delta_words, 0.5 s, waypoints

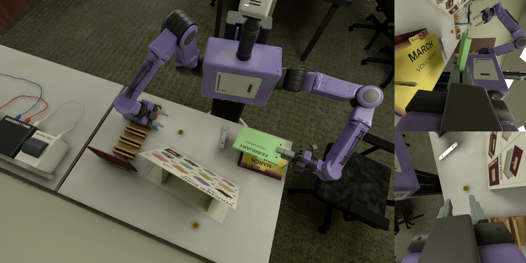R -151 844 471, 56 82 13, -38 39 -84, 42. L 382 900 338, -88 15 46, -1 -96 28, 10. Base. Camera 1048, 1 90 44, 100 -1 0

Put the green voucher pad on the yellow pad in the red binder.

R left 136 down 2 away 72 tipnear 12 ccw 4 tipleft 15 L right 59 down 35 near 8 tipaway 13 ccw 9 tipright 4 close 10 B500500500
